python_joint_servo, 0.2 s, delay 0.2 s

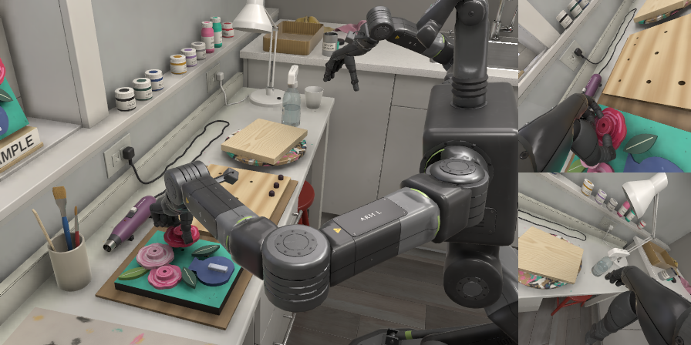R joints 94 95 -57 125 -105 92 -124, 390 -447 984, 0 1 -100, 88 -48 0, 96, tips 15 -12 123, 21 106 124, 4 106 125, -13 107 122, -28 104 102. L joints 94 55 -86 91 88 -53 -2, 591 240 832, -1 0 -100, -79 61 1, 18, tips 16 -24 107, 17 -68 108, 7 -45 63, -10 -43 55, -22 -42 51. Torso joints 181. Base. Camera 129 1005 1500, 30 -81 -50, -94 -34 1
right.servo_j([1.644, 1.653, -1.002, 2.188, -1.834, 1.608, -2.167])
right.gripper.move(0.096)
right.move_thumb(0.015, -0.012, 0.123)
right.move_index(0.021, 0.106, 0.124)
right.move_middle(0.004, 0.106, 0.125)
right.move_ring(-0.013, 0.107, 0.122)
right.move_little(-0.028, 0.104, 0.102)
left.servo_j([1.638, 0.955, -1.503, 1.588, 1.537, -0.917, -0.036])
left.gripper.move(0.018)
left.move_thumb(0.016, -0.024, 0.107)
left.move_index(0.017, -0.068, 0.108)
left.move_middle(0.007, -0.045, 0.063)
left.move_ring(-0.010, -0.043, 0.055)
left.move_little(-0.022, -0.042, 0.051)
torso.move(0.181)
base.move(0.000, 0.000, 0.000)

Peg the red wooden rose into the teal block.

left.servo_j([1.637, 0.956, -1.508, 1.596, 1.514, -0.913, 0.001])
left.gripper.move(0.003)
left.move_thumb(0.017, -0.033, 0.104)
left.move_index(0.019, -0.058, 0.104)
left.move_ring(-0.010, -0.044, 0.055)
